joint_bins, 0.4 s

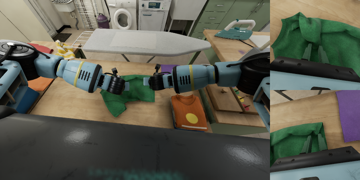R joints 111 19 -119 98 35 -57 100, 578 -56 827, 64 11 -76, 14 -99 -2, 22. L joints 111 29 -117 115 42 -75 109, 498 130 834, 53 9 -84, 13 -99 -2, 24. Torso joints 434. Base. Head 6 57. Camera 168 7 1331, 54 5 -84, 10 -100 0

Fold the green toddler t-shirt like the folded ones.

150 127 130 128 205 131 86 50 139 135 144 126 189 134 95 55 127 128 128 128 128 128
